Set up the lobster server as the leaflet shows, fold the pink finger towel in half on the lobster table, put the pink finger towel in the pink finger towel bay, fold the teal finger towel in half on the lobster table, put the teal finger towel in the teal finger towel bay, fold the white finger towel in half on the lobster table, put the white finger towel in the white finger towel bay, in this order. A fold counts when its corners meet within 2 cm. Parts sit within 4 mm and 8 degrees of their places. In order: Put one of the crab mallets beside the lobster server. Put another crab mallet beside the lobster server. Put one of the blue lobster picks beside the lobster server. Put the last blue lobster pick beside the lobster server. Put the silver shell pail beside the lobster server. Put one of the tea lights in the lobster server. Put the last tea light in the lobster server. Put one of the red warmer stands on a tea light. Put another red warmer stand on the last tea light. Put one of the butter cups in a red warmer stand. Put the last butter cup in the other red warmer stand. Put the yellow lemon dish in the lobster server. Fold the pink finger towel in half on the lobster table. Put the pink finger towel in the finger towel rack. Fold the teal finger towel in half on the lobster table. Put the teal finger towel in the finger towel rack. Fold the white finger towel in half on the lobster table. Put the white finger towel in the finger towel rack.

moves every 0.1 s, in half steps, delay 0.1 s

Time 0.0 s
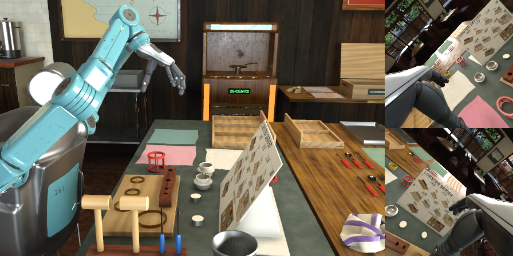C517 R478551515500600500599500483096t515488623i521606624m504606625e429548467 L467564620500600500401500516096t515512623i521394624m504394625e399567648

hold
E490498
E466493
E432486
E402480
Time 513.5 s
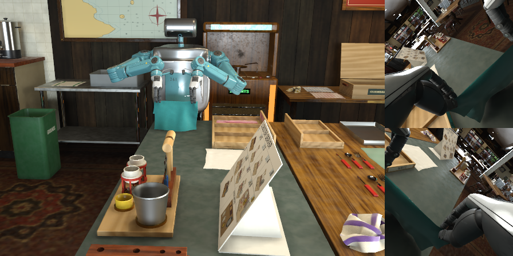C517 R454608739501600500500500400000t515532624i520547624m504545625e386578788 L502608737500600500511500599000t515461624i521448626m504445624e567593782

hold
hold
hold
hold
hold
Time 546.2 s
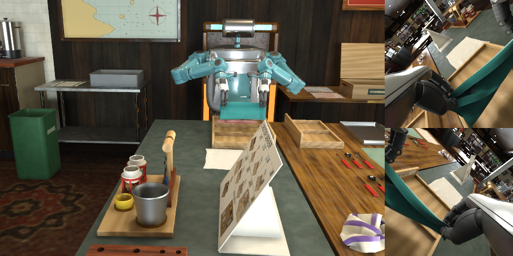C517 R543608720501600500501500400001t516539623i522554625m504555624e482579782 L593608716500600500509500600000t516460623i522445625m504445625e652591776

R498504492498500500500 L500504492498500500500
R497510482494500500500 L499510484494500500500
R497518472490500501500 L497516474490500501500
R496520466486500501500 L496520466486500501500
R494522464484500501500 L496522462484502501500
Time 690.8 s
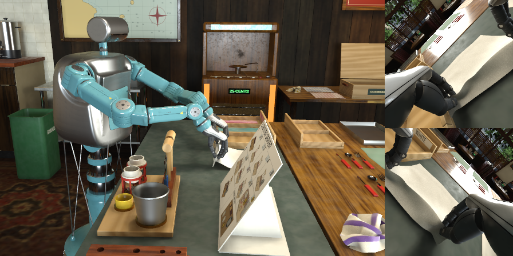C517 R527637607499600500600501497000t516538624i521552625m505553624e432589593 L533638655502600500401502512000t516459622i521444625m504444624e476593725

R494468500 L496470499
R493470498 L495470497501500502500
R496478499502500499500 L496478499
R500490500 L497490499503500501500
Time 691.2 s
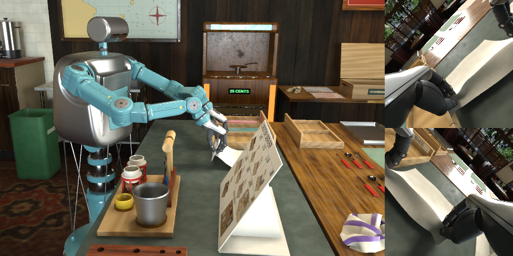C517 R526631607500600501600500497000t516538624i521552625m505553624e432587591 L532632655500600500401500512000t516459622i521444625m504444624e477591725

L500498500
hold
hold
R494480502 L494482502
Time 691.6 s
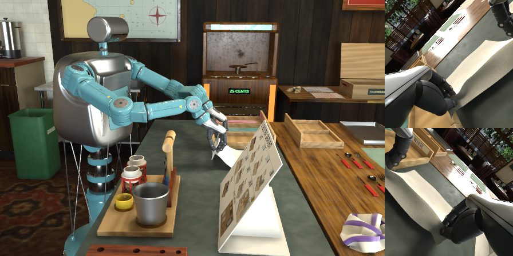C517 R526631607500600501600500497000t516538624i521552625m505553624e432587591 L532631655500600501401500512000t516459622i521444625m504444624e477591724

R488462502 L488466502498500501500
R483454499 L485456500
R483456499498500501500 L485458500e509484508
R485454500 L485458500499500498500e509482508
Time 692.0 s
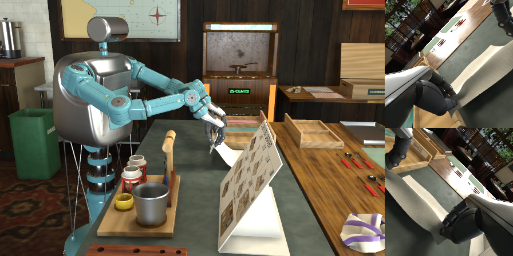C517 R523622607500600500600500497000t516538624i521552625m505553624e430585588 L529623655500600500401500512000t516459622i521444625m504444624e478588726

R484454503500500500500 L486458502
R480454504 L484458501500502500500
R478458503500502500500 L482462502
R478460503e492480482 L482462502500502500500
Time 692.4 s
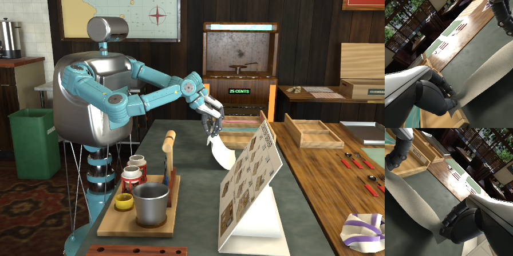C517 R519613608500600500600500497000t516538624i521552625m505553624e428582584 L526615655501600500401501513000t516459622i521444625m504444624e480586727

R476460504500502500500 L480460504500502500500
R472460505501504502500 L478460505501504502500
R470460505501504502500 L477462505
R470462510501504502500 L477464507500504500500e510478511
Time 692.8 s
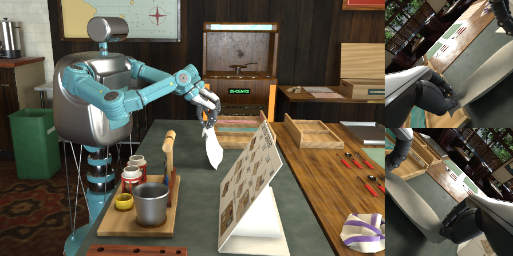C517 R513604609500600500600500494000t516538624i521552625m505553624e426578581 L521606656501600500401501515000t516459622i521444625m504444624e481583728

R469466516500506500500 L476464510e514468518
R469470521500506500500 L475466514501504502500e514466525
R470474524501506502500 L476470518501506502500e513468527
R472478530501506502500 L478474524501508502500e510480530
